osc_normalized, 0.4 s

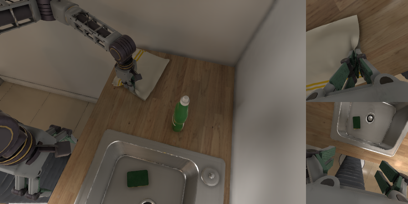R 508 34 1173, 0 0 -100, 0 -100 0, 112. L 535 453 939, 1 0 -100, -22 -98 -1, 3. Camera 754 14 1625, -11 48 -87, 97 25 2

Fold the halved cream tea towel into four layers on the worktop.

[-0.005, -0.008, 0.002, 0.000, 0.000, -0.001, -1.00, -0.004, 0.010, 0.086, 0.000, 0.000, -0.001, 0.92]
